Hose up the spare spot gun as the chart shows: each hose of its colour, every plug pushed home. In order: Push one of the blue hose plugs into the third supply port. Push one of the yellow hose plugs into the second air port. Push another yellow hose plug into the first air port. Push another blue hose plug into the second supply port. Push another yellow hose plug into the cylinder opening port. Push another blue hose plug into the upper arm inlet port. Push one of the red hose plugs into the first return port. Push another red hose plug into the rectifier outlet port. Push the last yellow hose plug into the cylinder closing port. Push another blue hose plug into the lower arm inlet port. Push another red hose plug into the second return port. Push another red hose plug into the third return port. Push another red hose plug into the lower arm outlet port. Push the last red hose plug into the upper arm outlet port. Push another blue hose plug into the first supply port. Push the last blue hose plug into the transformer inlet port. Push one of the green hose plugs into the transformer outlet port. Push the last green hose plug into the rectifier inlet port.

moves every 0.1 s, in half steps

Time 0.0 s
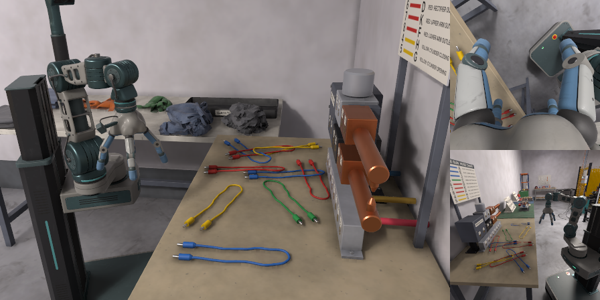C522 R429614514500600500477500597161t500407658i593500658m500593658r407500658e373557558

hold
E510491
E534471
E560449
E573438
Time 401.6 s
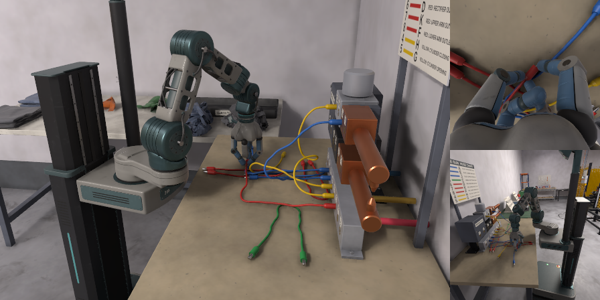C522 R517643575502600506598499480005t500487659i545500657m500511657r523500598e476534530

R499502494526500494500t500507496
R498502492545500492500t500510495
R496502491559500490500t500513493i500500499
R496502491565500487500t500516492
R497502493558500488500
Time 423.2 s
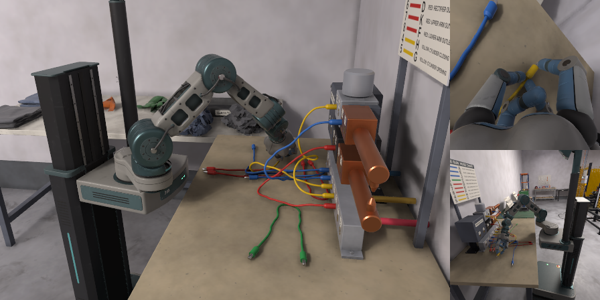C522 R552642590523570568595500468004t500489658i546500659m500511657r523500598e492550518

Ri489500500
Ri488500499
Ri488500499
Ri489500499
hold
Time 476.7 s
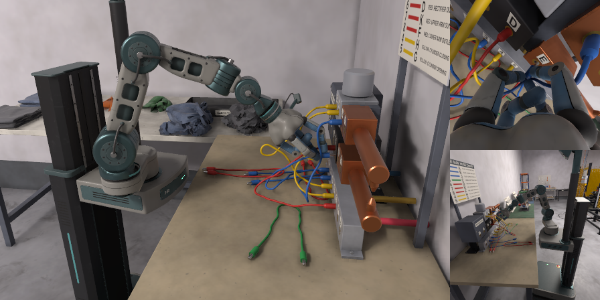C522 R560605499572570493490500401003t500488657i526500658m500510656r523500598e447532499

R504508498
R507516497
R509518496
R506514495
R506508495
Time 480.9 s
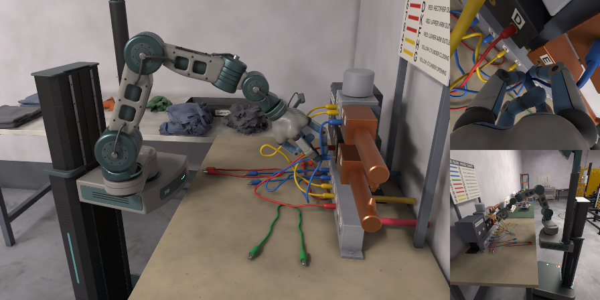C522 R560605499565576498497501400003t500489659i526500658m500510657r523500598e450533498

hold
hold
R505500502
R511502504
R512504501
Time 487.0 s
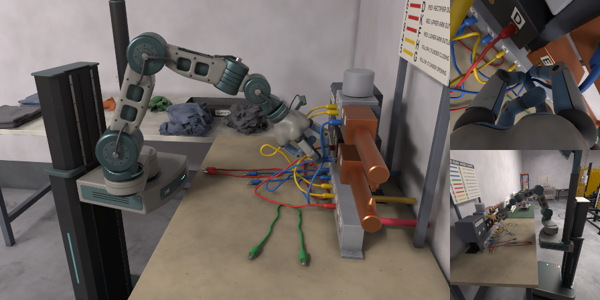C522 R561607499565576499498500400000t500490658i527500657m500509656r523500598e451533498

R496502500t500502498
Rt500502497
Rt500504496
R499500498t500507495i499500500
Rt500511494
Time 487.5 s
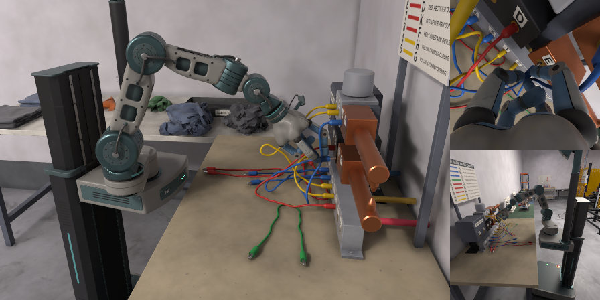C522 R561607499565576498498500400002t500487658i527500657m500507655r523500598e451533498

R499496498t500515493
R498494501
R499490503501500497500
R499490503
hold
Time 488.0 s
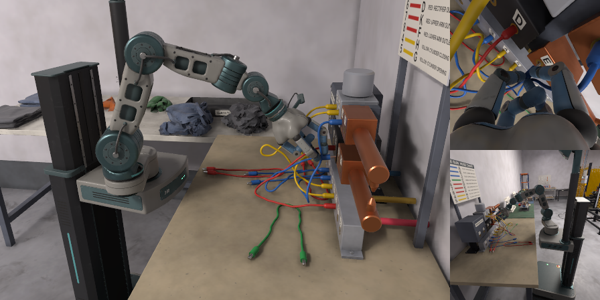C522 R561605499565576498498500400001t500488658i526500657m500508656r523500598e450532498

R500496500
hold
hold
R500498500500498500500
hold
hold
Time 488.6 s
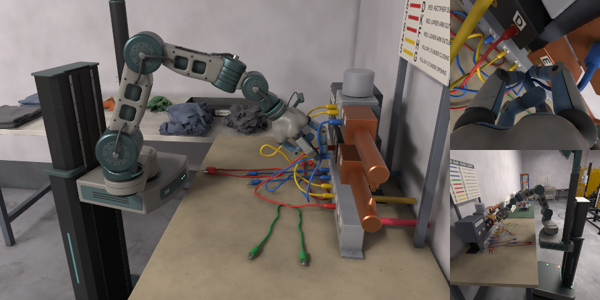C522 R560605499565576499498500400001t500489658i525500657m500508656r523500598e449532498

R504506498e503512501
R507514497e511512499
R507514497
R509512496
R506510495
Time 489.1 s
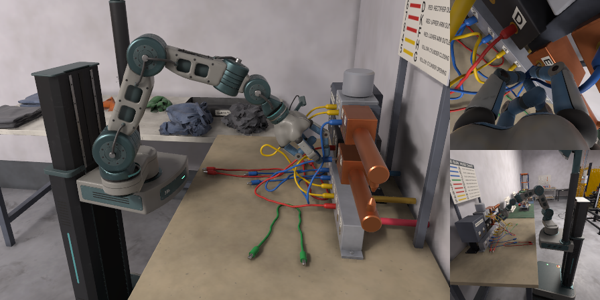C522 R562607499566576499498500400001t500489658i526500657m500508656r523500598e451534498

R505506496
R505502497
R507500497
R505500497
Rt500503499
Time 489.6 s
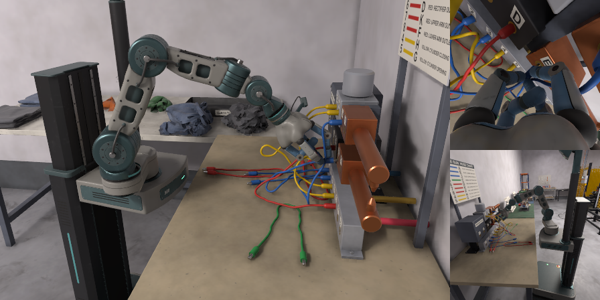C522 R563608498566575499498500400001t500488658i526500657m500508656r523500598e452534497

Rt500505498
Rt500507498
Rt500510496
R505500497502500504500t500512494
R508496498503502505500t500514493
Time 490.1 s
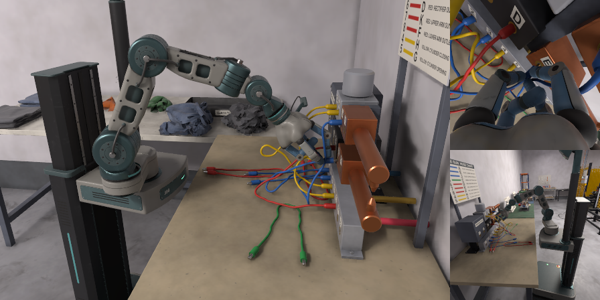C522 R563608498566575499498500400001t500489659i526500657m500509656r523500598e452534497

R514494498503502507500
R522496499
R530498497
R535496495500500500500t500502497
R535498495t500503496
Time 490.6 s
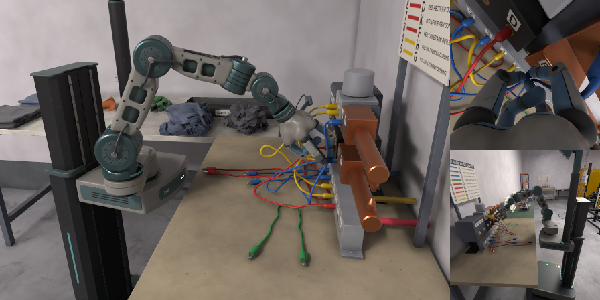C522 R565607498563578499498501400001t500489659i525500657m500509656r523500598e456535497

R540500495t500505495
R538500496t500509494
Rt500514494
Rt500518494
R535500499
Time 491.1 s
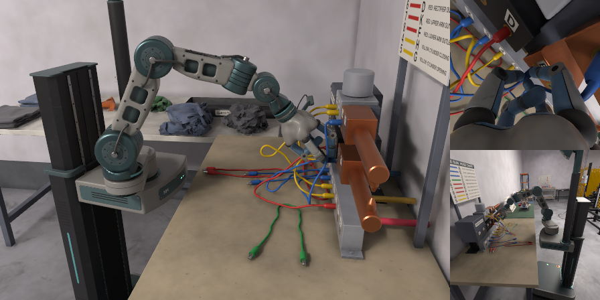C522 R566607498563578499498500400002t500486658i525500657m500507654r523500598e457535497

R536500497
Rt500504498
R535500495500500500500t500505497
R531500495t500508495
R522502499t500512493
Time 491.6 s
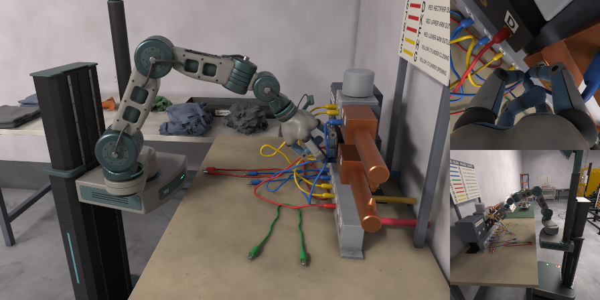C522 R566607498562578499498501400003t500486659i525500657m500507655r523500598e457535497

R511502499t500516491
R503502501t500520489
R496502502
R496502500
R497504499t500499501
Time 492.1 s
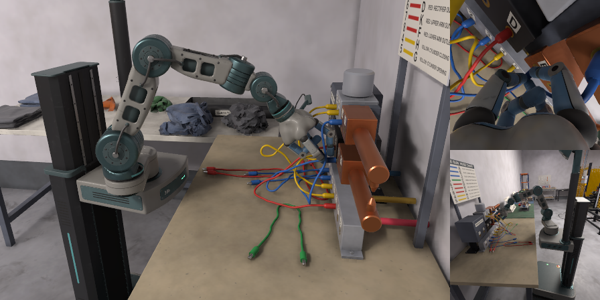C522 R565606499564577499498500400000t500494655i525500657m500511657r523500598e455534497

R498504496t500494504
Rt500491505
Rt500491505
R501506502
Rt500497501
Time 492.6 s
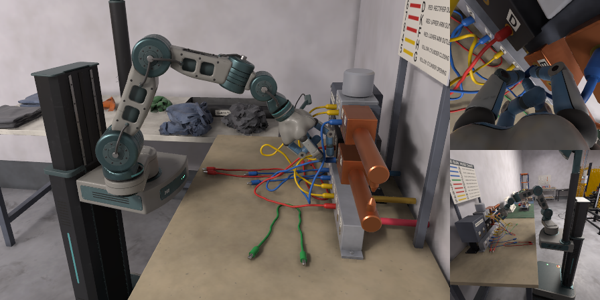C522 R564606498563578498498500400000t500485661i526500657m500504654r523500598e454534497

R501506502502500495500t500506497
R502506504501500488500t500507496
R505506502501500488500t500508496
R510504502500500491500t500512493
R514504502t500516490
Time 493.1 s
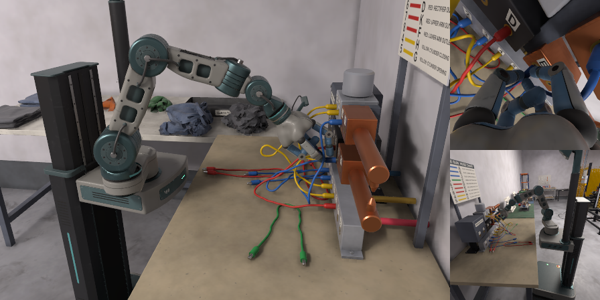C522 R564607498568573497497499400000t500486660i526500657m500504653r523500598e453534498

R518502500t500520488
R521502501t500523486
R525502502t500526484
R527502501t500526484
R529502502
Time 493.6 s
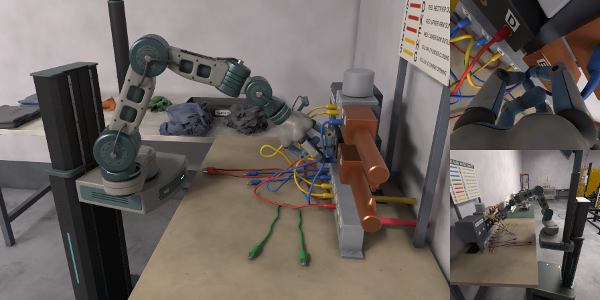C522 R565607498568573497496499400000t500491657i526500657m500508654r523500598e454534498

R530502504t500500501
Rt500495504
R525504497t500491505
R525504493t500490505
Rt500492504
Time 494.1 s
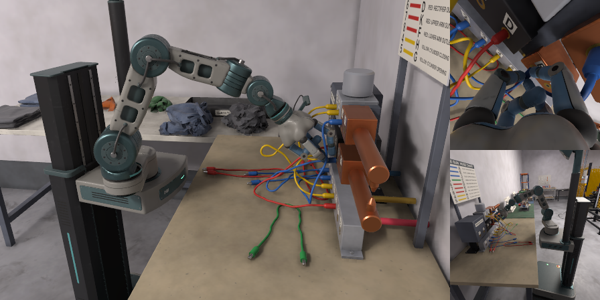C522 R566606498569573497497499400003t500485660i525500657m500507655r523500598e454534498

Rt500500501
R517504503
R516502506
R516504506
R516506506
R516508506
hold
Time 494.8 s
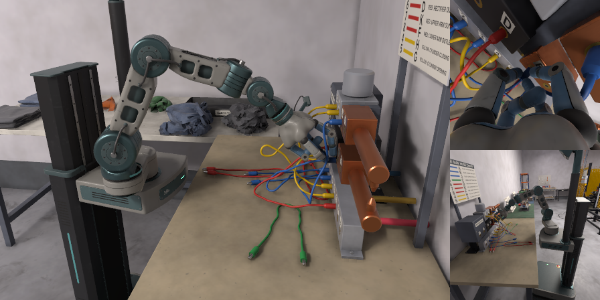C522 R566606497569572497496499400005t500480663i525500657m500504653r523500598e454534498

R511508506
R505506506
R503506507
R507506506t500511494
R512506503t500517490
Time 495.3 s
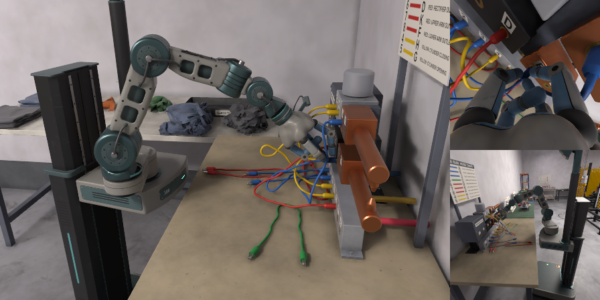C522 R566606497569572497496499400004t500482661i525500657m500505654r523500598e454534498

R523506502t500520488
R529504500t500525485
R530504499t500529482
R532504498
hold
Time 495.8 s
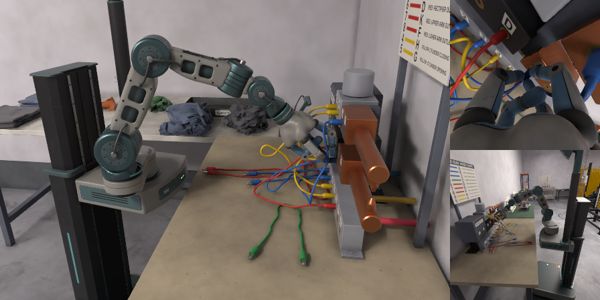C522 R566606498569573497497499400003t500486659i525500657m500508654r523500598e455535498

hold
R526504499
R520504500
R511506499
R502508499
R497510499
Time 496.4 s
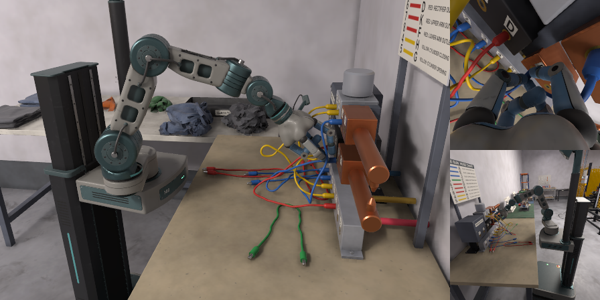C522 R566606499569572498497499400000t500494655i525500657m500510656r523500598e453534498

R497510497t500493505
R498510496t500487508
R498510496t500483509
Rt500483508
hold
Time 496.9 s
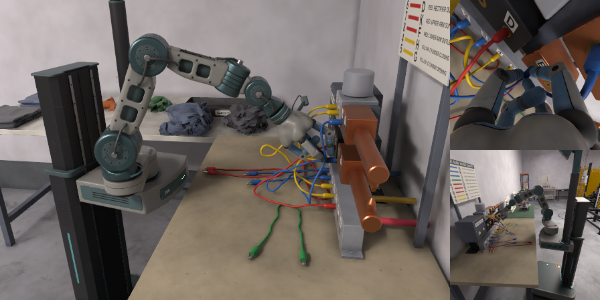C522 R565606498569572497496499400005t500481662i526500657m500505654r523500598e453534498

Rt500504498
Rt500511495
Rt500494497i503500500m500508500
Rt500489498
Rt500489498
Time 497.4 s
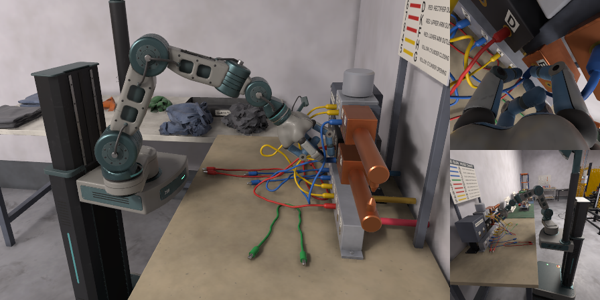C522 R565607498569573497497499400014t500476660i528500657m500509653r523500598e453534498

Rt500499496i501500500m500508500
R502500499t500504497m500509500
Rt500505499m500512503
Rm500509504
Rm500505504
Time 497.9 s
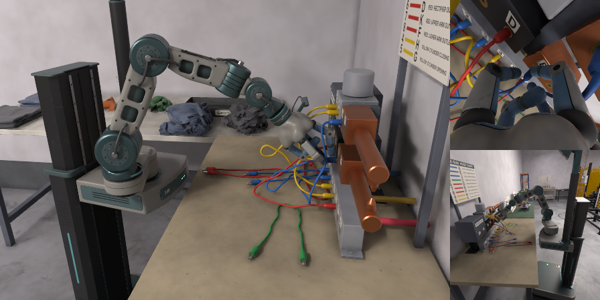C522 R565607498569572497497499400024t500477657i528500657m500520655r523500598e453534498

hold
hold
hold
R498500501500508496500
R497502504500516491500
R494502505500518491500
